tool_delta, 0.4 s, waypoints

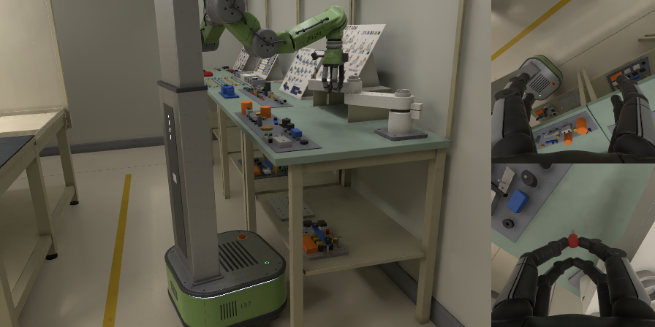R 320 246 1643, -1 100 1, 53 0 85, 10, tips 19 -12 146, 18 14 146, -18 6 145, -18 -5 146. L -336 207 2146, 0 100 0, 33 0 94, 126, tips 18 74 147, 18 -74 147, -18 -74 147, -18 74 147. Base. Camera 1196, -1 30 95, 100 4 0

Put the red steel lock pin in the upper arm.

R357502470500499516490t500511495i500482492m500484492r500516492 L499500500 B500500500
